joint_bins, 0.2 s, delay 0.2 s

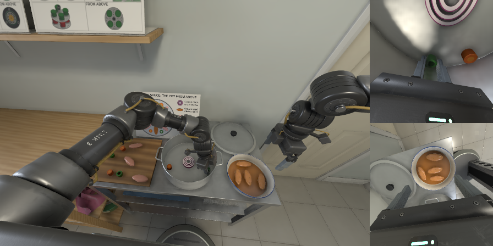R joints 118 47 -118 124 -74 12 -105, 439 -320 226, 0 0 -100, -100 2 0, 110. L joints 85 -5 -114 85 -54 2 69, 442 -79 30, -9 -22 -97, 93 -37 -1, 27. Torso joints 803. Base. Camera 132 8 663, 71 7 -70, 10 -99 0

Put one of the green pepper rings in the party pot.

128 128 128 128 128 128 128 255 128 128 128 127 128 128 127 96 128 128 128 128
